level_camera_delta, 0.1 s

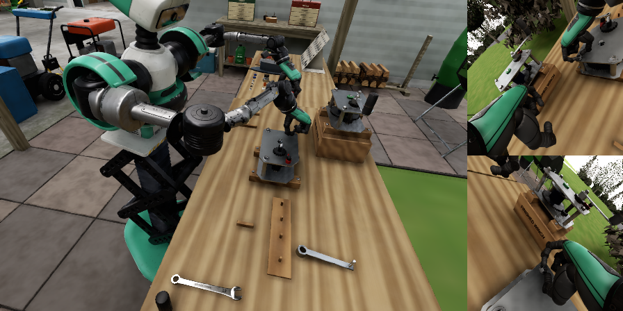R 255 486 754, 0 100 0, 97 0 25, 1, tips 8 35 107, 26 57 107, 6 44 76, -10 41 68, -21 40 61. L 258 424 978, 0 100 0, -76 0 65, 21, tips 17 -22 107, 17 -72 108, 6 -44 74, -10 -40 66, -22 -39 59. Base. Camera 1447, 3 62 78, 100 -5 0

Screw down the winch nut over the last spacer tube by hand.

R500501500500500500499t507502498i495498498m500500499r500500499l500500500 L500500500500500500499t500500500i500501500m500500500r500500500l500500499 B500500500
